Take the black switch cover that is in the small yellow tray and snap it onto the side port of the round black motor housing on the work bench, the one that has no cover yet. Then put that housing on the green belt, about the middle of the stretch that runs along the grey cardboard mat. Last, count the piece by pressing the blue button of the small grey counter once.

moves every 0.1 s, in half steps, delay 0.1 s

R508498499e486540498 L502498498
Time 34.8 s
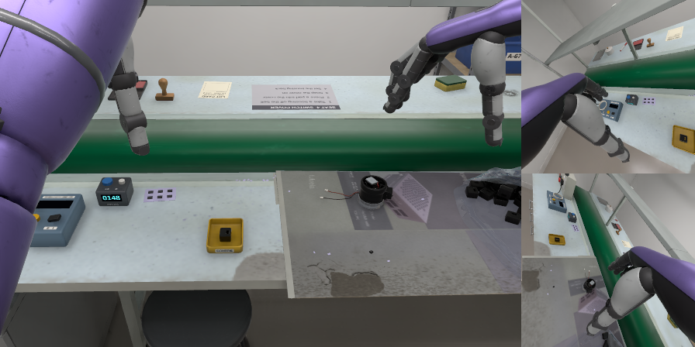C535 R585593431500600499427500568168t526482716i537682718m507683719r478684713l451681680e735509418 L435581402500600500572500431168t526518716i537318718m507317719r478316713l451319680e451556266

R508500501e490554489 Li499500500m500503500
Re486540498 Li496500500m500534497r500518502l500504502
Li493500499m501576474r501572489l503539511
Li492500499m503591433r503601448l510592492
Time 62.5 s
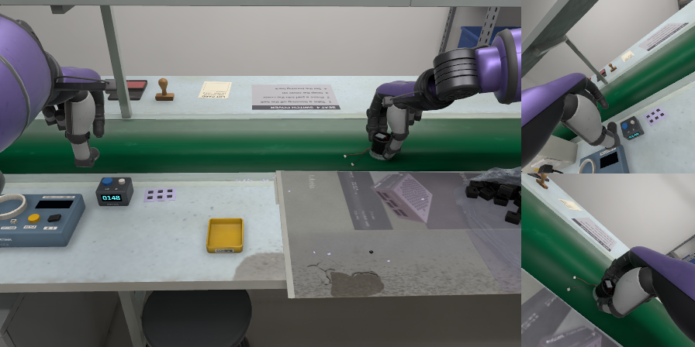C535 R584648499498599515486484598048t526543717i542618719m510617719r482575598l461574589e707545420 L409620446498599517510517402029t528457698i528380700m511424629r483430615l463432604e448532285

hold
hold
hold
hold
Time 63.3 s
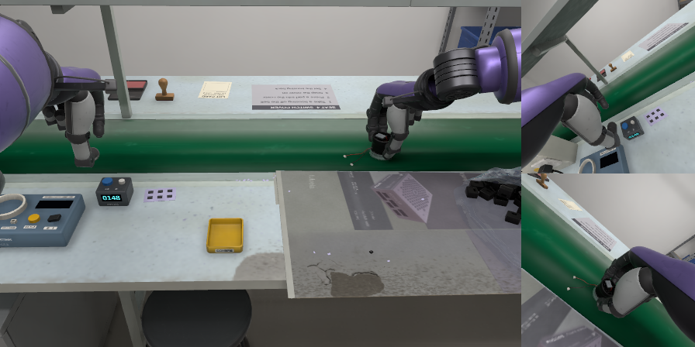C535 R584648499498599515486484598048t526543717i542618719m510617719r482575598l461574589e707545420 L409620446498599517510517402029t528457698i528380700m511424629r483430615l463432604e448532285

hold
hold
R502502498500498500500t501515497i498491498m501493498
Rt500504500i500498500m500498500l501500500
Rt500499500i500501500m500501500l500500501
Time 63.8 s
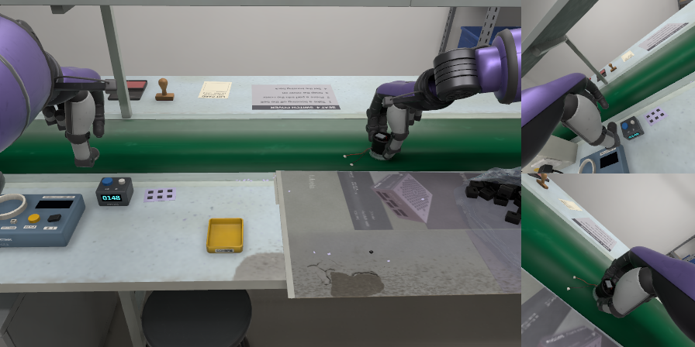C535 R584648499498599515485484598049t526543717i542618719m511617719r482575598l461574589e707545420 L409620446498599517510517402029t529457698i528380700m511424629r483430615l463432604e448532285

R502502498t500498500i500502500m500502500l500500501
Rt500497500i500503500m500503500l501500500
Rt500495500i500505500m500507500r500499502l501499501
Rt500488500i500513500m500516500r501495505l501497505
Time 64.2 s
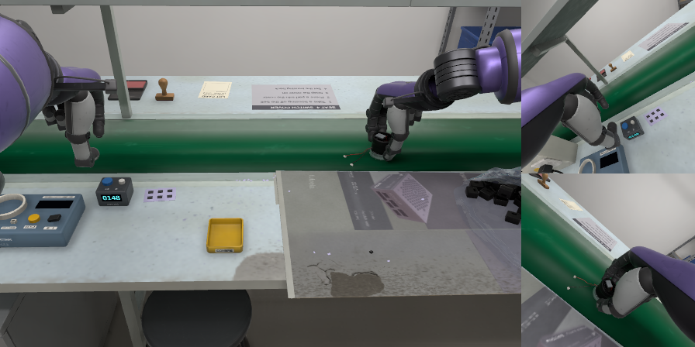C535 R584648499498599515485485598054t526540718i542621720m511620719r482575598l461574590e707545420 L409620446498599517510517402029t528457698i528380700m511424629r483430615l463432604e448532285

R502496500t500489500i500513500r500497510l502494507
Rr500499507l501499506
Rr500499504l501500506
Rr500500504l500501505
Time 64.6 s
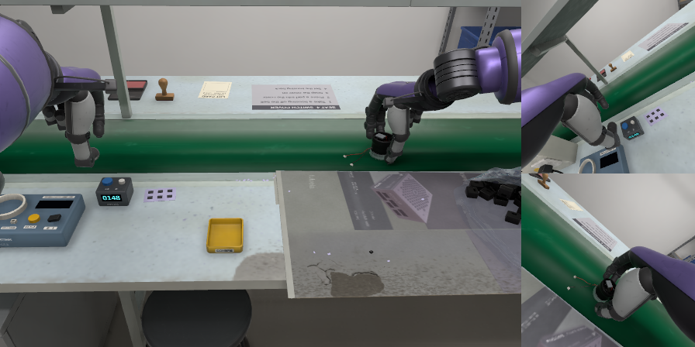C535 R584648499498599515485485598081t526529718i542635720m511636720r483571607l462569597e707545420 L409620446498599517510517402029t528457698i528380700m511424629r483430615l463432604e448532285

Rr500500504
Rr500500504l501500503
Rr500500504l501499502
Rr500500504
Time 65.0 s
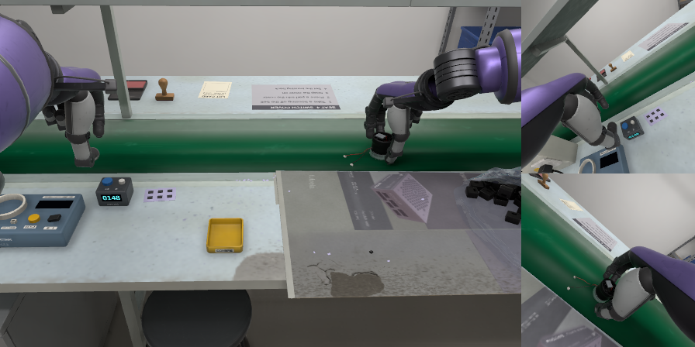C535 R584648499498599515485485598082t526528718i542636720m511636720r483571612l462570602e707545420 L409620446498599517510517402029t528457698i528380700m511424629r483430615l463432604e448532285

Rl501499501
R502496498502500500500
R501486496506500501500
R503470491512500500500
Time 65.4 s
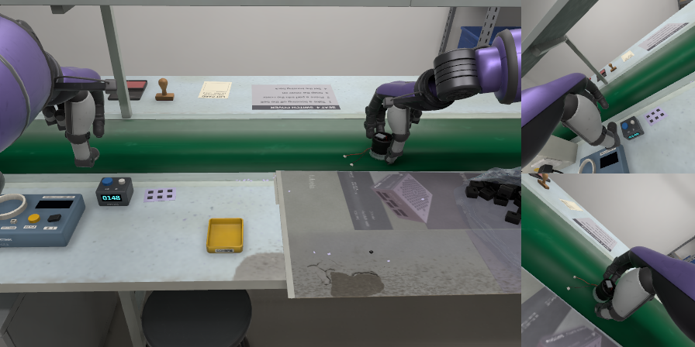C535 R584648499498599516485484598082t526528718i542636720m511636720r483570616l463569604e707545420 L409620446498599517510517402029t528457698i528380700m511424629r483430615l463432604e448532285

R503448483520500501500
R505438467522500500500e495512495
R504446437516502499500e495514493
R506462414508502497500e494520489 L505492493
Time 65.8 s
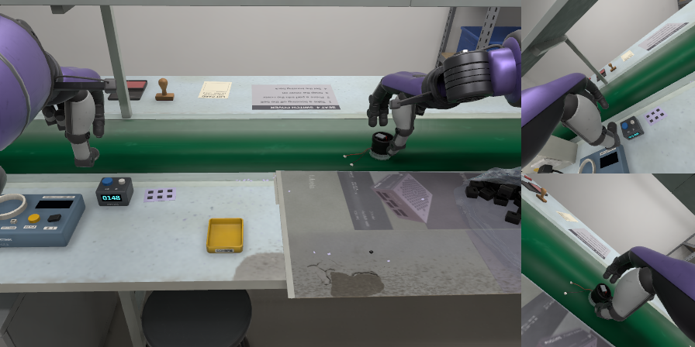C535 R583638496496596529485471594082t526528718i542636720m511636720r483570616l463569604e711544418 L409620446498599516510516402029t528457698i528380700m511424629r483430615l463432604e448532286

R505472402504500497500e492524485
R504478400e488526486
R505482406e484530486
R503484420e480530489
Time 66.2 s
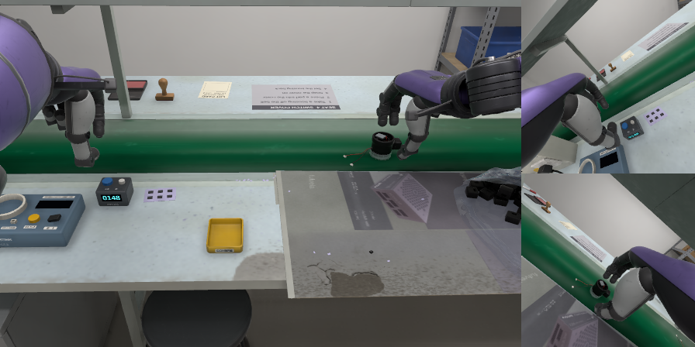C535 R584630477495594534486465593082t526528718i542636720m511636720r483570616l463569604e715545414 L409620446498599516510516402029t528457698i528380700m511424629r483430615l463432604e448532286

R503490443e479526493
R503494467
R502500486495500497500
hold
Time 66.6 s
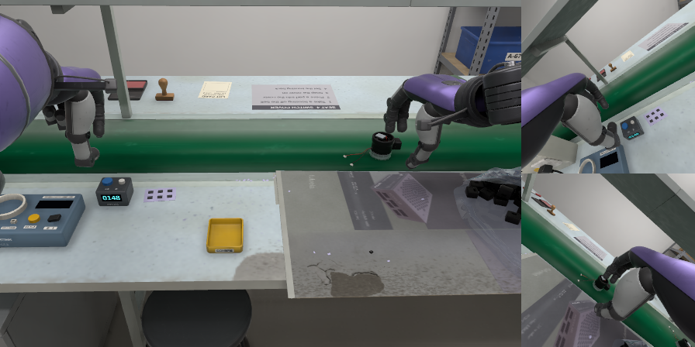C535 R584627464496594534485466593082t526528718i542636720m511636720r483570616l463569604e715547412 L409620446498599516510517402029t528457698i528380700m511424629r483430615l463432604e448532285

hold
hold
Lt502499501i500498501m500500501
R504498497 Lt531483503i499483508m500504514r500500504l500500501
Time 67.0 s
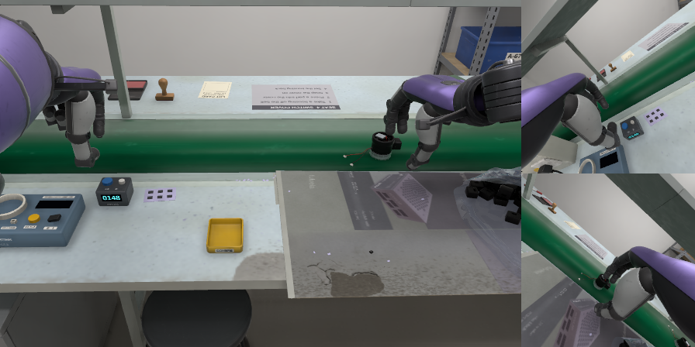C535 R584627463497594533485467593082t526528718i542636720m511636720r483570616l463569604e715547412 L409620446498599517510517402029t528457698i528380700m511424629r483430615l463432604e448532285

Lt570452493i500435507m497473564r498495542l500501516
Lt580421469i510396484m495390586r491437590l491479559
Lt548405445i513403463m498317528r488345564l474412572
Lt501414439i516445466m501355480r490340508l462366526
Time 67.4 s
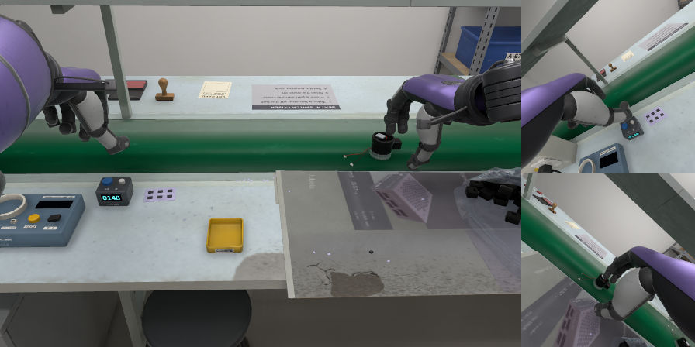C535 R585627463497594533485467593082t526528718i542636720m511636720r483570616l463569604e715547412 L409620446499599517510517402036t603407690i530306705m507384706r480417673l464430633e448532285

Lt480445459i510481483r496398463l474392483
Lt489481485i505498499m500484485r500480487l494455477
Lt495506507i493526525m499514511l503488490
L503494493t493533522i483579549m498596535r503561530l506515512
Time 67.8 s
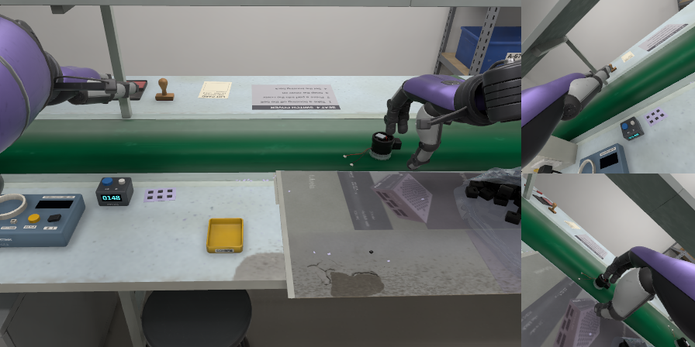C535 R585627463497594533485467593082t526528718i542636720m511636720r483570616l463569604e715547412 L409620446498599517510517402050t605320629i546251672m508238685r470255680l426295658e448532285

Lt475555523i485630543m501666495r508638506l514579525
Lt454570507i496630514m504646430r511650444l527630484
Lt447565489i502576496m504571423r509593412l526606434
Lt466540488r504525440l526542434
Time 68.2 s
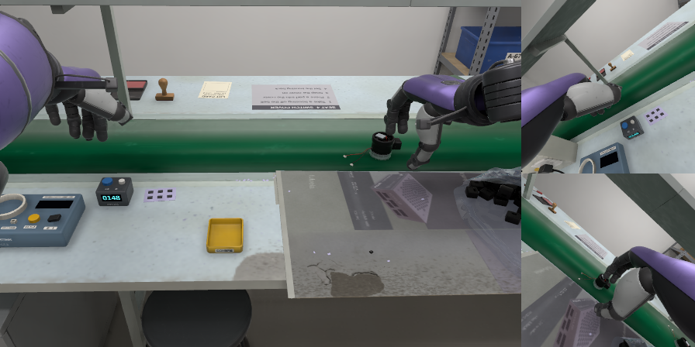C535 R585627463497594533485467593082t526528718i542636720m511636720r483570616l463569604e715547412 L409620446498599515510516402000t575379654i529387724m508409676r479406682l435391676e448532286

Lt483518492i500504499m501504488l506506471
Lt494503498i500506498m501501491r500499491l500501490
L503494493t496504498i500503499r500499493l499499493
L505498491502496500500
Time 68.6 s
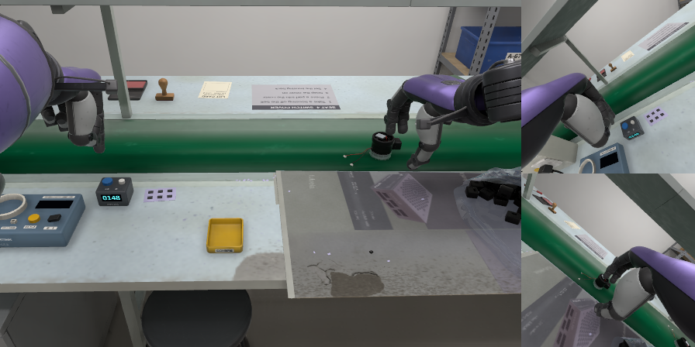C535 R585627463497594533485467593082t526528718i542636720m511636720r483570616l463569604e715547412 L409620446498599517510517402000t539420642i530415718m511425633r483430620l462433609e448532285

L505508491506492501500r500500499
L507524491509486503500
L508536489511482502500
L510542488513480504500
